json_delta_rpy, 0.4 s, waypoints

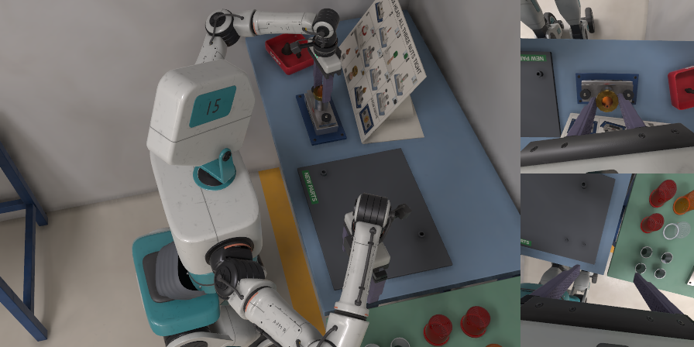R 320 -300 173, 0 0 -100, 0 -100 0, 128. L 476 313 108, 0 0 -100, -5 100 0, 50. Base. Camera -43 -843 1425, 15 57 -81, 95 -32 -4

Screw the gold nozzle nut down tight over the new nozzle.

{"right": {"position": {"x": -0.7, "y": 0.2, "z": 0.1}}, "left": {"position": {"x": -1.9, "y": -0.7, "z": -1.0}, "rotation": {"roll": 0.0, "pitch": 0.0, "yaw": -11.8}, "grip": 0.50}, "base": {"forward": -0.1, "left": 0.1, "turn_left": 0.0}}
